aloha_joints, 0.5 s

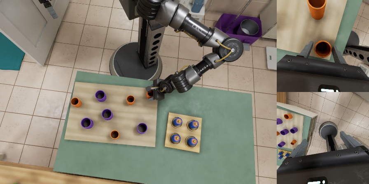R joints 134 -9 -108 86 -67 45 -173, 453 60 428, 0 0 -100, 0 -100 0, 110. L joints 103 134 -132 125 -49 -11 -133, 148 517 52, 35 -17 -92, -44 -90 0, 63. Torso joints 875. Camera 363 748 1101, -14 -25 -96, -91 41 3
[1.796, 2.345, -2.303, 2.178, -0.855, -0.184, -2.320, 0.58, 2.347, -0.159, -1.882, 1.500, -1.169, 0.793, -3.011, 1.00, 0.875]

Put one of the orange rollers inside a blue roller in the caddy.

[1.815, 2.349, -2.323, 2.163, -0.854, -0.188, -2.337, 0.34, 2.346, -0.160, -1.883, 1.499, -1.169, 0.793, -3.011, 1.00, 0.875]
